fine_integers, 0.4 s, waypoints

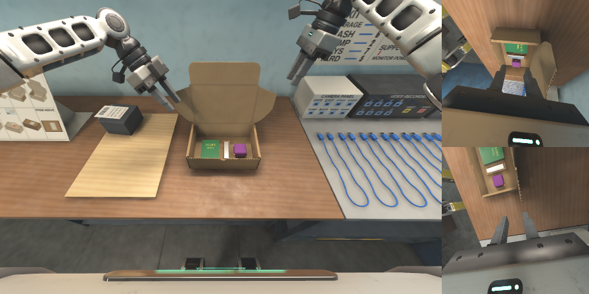R 560 -220 269, -7 26 -96, 100 -2 -7, 30. L 512 148 215, -16 -49 -86, 97 -24 -4, 37. Base. Head 0 52. Camera 115 0 499, 62 0 -79, 0 -100 0
55986,-22035,26911,-20774,-20245,-1967,3047,51205,14821,21465,21709,17152,-6409,3732,0,0,0,-21,9056

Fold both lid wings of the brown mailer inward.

57616,-19117,24468,-20806,-20238,-1973,3047,57360,19806,22253,18085,17851,-7902,3032,-5,0,0,-27,9061
